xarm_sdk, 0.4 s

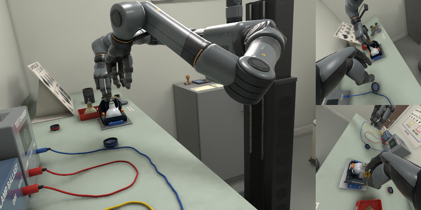R 575 -142 120, -1 -1 -100, 27 96 -2, 16, tips 16 31 123, 25 65 124, 6 63 123, -13 40 60. L 535 110 193, 0 0 -100, -31 95 0, 31, tips 16 -23 124, 26 -70 125, 6 -71 125, -13 -41 66. Base. Camera 637 890 322, -25 -93 -26, -95 28 -10
right.set_servo_cartesian([574.7, -142.3, 119.8, -179.1, -0.4, 164.1])
right.set_gripper_position(143)
right.move_thumb(16.4, 31.0, 122.6)
right.move_index(25.1, 64.5, 123.8)
right.move_middle(5.6, 62.9, 123.3)
right.move_ring(-13.3, 40.2, 59.5)
left.set_servo_cartesian([534.9, 110.0, 192.9, 180.0, 0.0, -161.8])
left.set_gripper_position(271)
left.move_thumb(16.4, -23.5, 123.6)
left.move_index(25.6, -70.2, 125.2)
left.move_middle(5.6, -70.9, 124.6)
left.move_ring(-13.1, -40.6, 66.2)
base.move(0.0, 0.0, 0.0)

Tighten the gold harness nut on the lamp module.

right.set_servo_cartesian([575.3, -141.1, 120.3, -179.6, -0.3, 124.8])
right.set_gripper_position(13)
right.move_thumb(19.6, 50.9, 115.6)
right.move_index(24.1, 54.6, 120.8)
right.move_middle(5.6, 56.1, 120.1)
right.move_ring(-13.3, 41.6, 57.5)
left.set_servo_cartesian([535.4, 110.9, 193.0, 180.1, 0.1, -161.7])
left.move_thumb(16.4, -23.6, 123.6)
left.move_index(26.0, -70.2, 125.2)
left.move_middle(5.6, -71.0, 124.4)
left.move_ring(-13.3, -40.6, 66.3)
